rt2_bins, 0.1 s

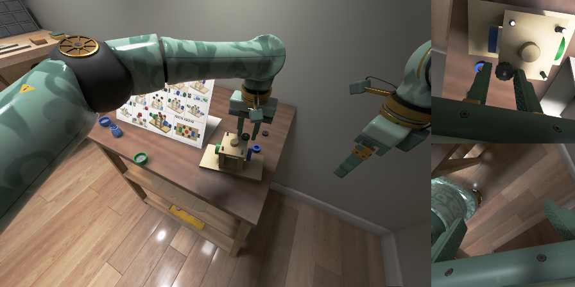R 453 -298 925, 1 1 -100, 63 -78 0, 108. L 565 -71 882, 1 0 -100, 31 95 1, 31. Base. Head 3 48. Camera 214 4 1221, 67 3 -74, 5 -100 0

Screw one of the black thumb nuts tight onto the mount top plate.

0 128 128 128 128 128 128 4 128 128 127 128 128 171 182 128 128 128 128 128
